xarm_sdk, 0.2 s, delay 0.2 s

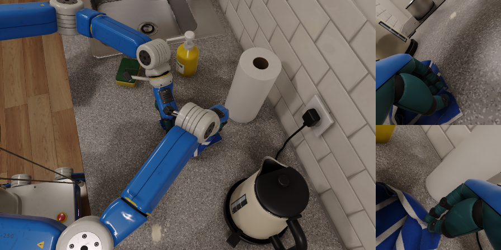R 724 -43 68, 1 0 -100, 83 56 0, 0, tips 15 42 125, 26 49 125, 3 49 125. L 604 22 18, 2 -9 -100, -26 96 -9, 12, tips 18 -44 122, 21 -72 126, 5 -72 125. Base. Camera 528 -405 829, 15 45 -88, 98 -20 7
right.set_servo_cartesian([723.9, -42.9, 68.0, 179.8, 0.2, 124.0])
right.set_gripper_position(0)
right.move_thumb(15.0, 42.1, 124.7)
right.move_index(25.9, 49.5, 125.4)
right.move_middle(2.6, 49.1, 125.4)
left.set_servo_cartesian([604.4, 22.2, 17.8, -174.7, -0.3, -164.9])
left.set_gripper_position(111)
left.move_thumb(18.1, -44.4, 122.3)
left.move_index(21.0, -71.5, 125.5)
left.move_middle(4.5, -72.2, 124.9)
base.move(0.0, 0.0, 0.0)

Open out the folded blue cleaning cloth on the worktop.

right.set_servo_cartesian([723.8, -42.9, 67.9, 179.8, 0.2, 124.0])
right.set_gripper_position(1)
right.move_thumb(17.8, 67.5, 113.4)
right.move_index(18.9, 34.4, 118.2)
right.move_middle(4.3, 41.6, 121.4)
left.set_servo_cartesian([604.5, 22.2, 18.0, -174.7, -0.2, -164.9])
left.set_gripper_position(43)
left.move_thumb(18.1, -44.6, 122.2)
left.move_index(21.9, -63.4, 125.6)
left.move_middle(3.5, -63.4, 126.6)
base.move(0.0, 0.1, 0.0)
